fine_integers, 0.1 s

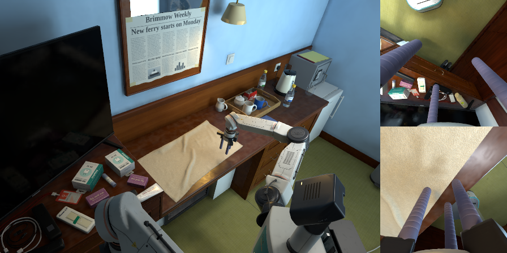R 201 -793 78, 0 1 -100, -79 -62 0, 52. L 574 147 481, 0 0 -100, 0 100 0, 116. Camera 453 425 1205, 0 -78 -62, -99 -7 9
20114,-79253,7778,-28202,13678,57,5213,57395,14657,48142,3,-31405,-20,11600

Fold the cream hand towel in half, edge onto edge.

16689,-83245,7524,-29102,11833,52,5213,57384,14664,48139,-3,-31400,-36,11600
